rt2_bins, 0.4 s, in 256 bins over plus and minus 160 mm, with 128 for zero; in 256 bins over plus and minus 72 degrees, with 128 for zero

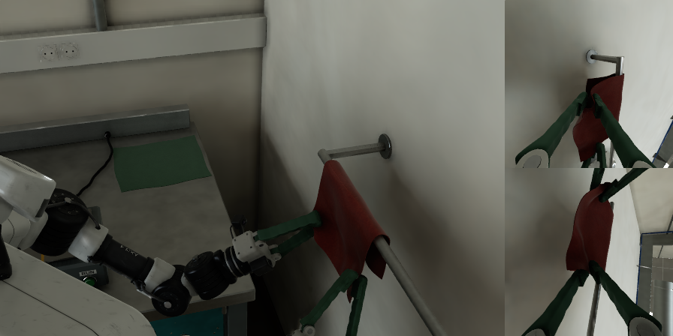R 542 -301 1156, 75 -8 66, -34 81 48, 2. L 660 -179 1139, 51 -69 51, -53 21 82, 6. Camera -129 -471 1878, 70 39 -59, 49 -87 2

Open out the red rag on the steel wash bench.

0 128 128 128 128 128 128 255 128 128 128 128 128 128 245
